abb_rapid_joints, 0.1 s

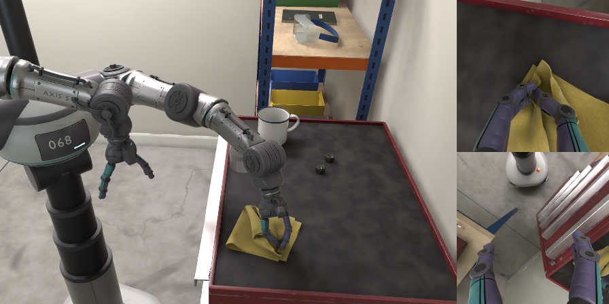R joints 141 -8 48 76 -24 -73 -38, 324 32 1090, 0 0 -100, 0 100 0, 83, tips 0 -50 96, 8 49 97, -8 49 97. L joints 101 16 34 28 -30 -52 53, 550 227 977, 44 -11 -89, -53 -83 -16, 0, tips 0 5 97, 8 -2 99, -8 -3 97. Torso joints 350. Camera 891 -208 1573, -62 54 -57, 65 76 1
T_ROB_R: MoveAbsJ [141.4,-8.0,48.1,75.9,-24.2,-72.9,-38.5], vmax, fine, tool0;
T_ROB_R: g_MoveTo 83.2;
T_ROB_R: Set_thumb [0.0,-49.8,96.1];
T_ROB_R: Set_index [7.6,49.0,96.9];
T_ROB_R: Set_middle [-7.6,49.0,96.9];
T_ROB_L: MoveAbsJ [101.3,15.5,33.7,28.5,-29.8,-51.8,53.1], vmax, fine, tool0;
T_ROB_L: g_MoveTo 0.0;
T_ROB_L: Set_thumb [0.0,4.9,96.7];
T_ROB_L: Set_index [7.6,-2.0,98.6];
T_ROB_L: Set_middle [-7.6,-3.3,97.1];
Set_torso [349.8];

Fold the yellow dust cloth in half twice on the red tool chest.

T_ROB_L: MoveAbsJ [101.3,14.9,33.8,27.5,-29.6,-52.6,53.3], vmax, fine, tool0;
T_ROB_L: g_MoveTo 0.2;
T_ROB_L: Set_thumb [0.0,-2.1,93.6];
T_ROB_L: Set_index [7.6,5.4,94.8];
T_ROB_L: Set_middle [-7.6,1.9,95.1];
